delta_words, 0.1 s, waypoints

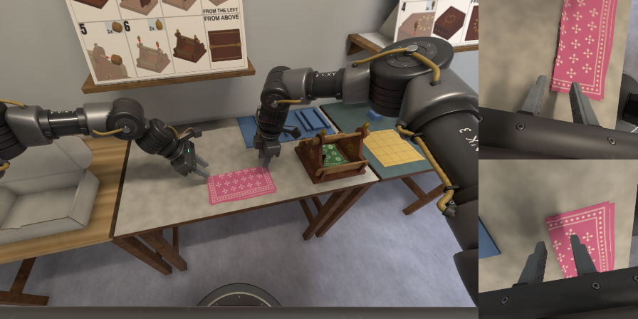R 87 532 444, -5 100 -1, 22 0 -98, 35. L -117 529 399, 52 85 11, 22 0 -98, 35. Base. Head 0 50. Camera 599, 0 77 64, 100 0 0

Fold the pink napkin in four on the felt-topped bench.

R left 2 ccw 3 open 3 L right 2 up 2 near 4 tipnear 1 ccw 2 tipright 2 open 5 B500500500 E499500
